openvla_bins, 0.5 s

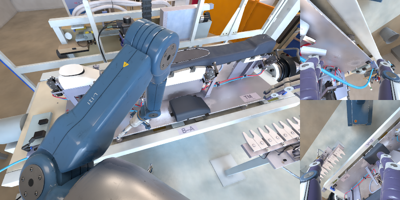R 429 8 362, 1 62 78, -87 -38 31, 126, tips 0 -75 146, 12 74 147, -12 74 147. L -131 147 713, -61 47 64, -38 53 -76, 126, tips 0 75 145, 12 -74 146, -12 -74 147. Camera 748, -1 -62 -78

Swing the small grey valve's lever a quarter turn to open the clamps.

128 128 128 128 128 128 255 128 128 128 128 128 128 128 128 128 133 133 123 121 124 126 255 128 128 128 128 128 128 128 128 128
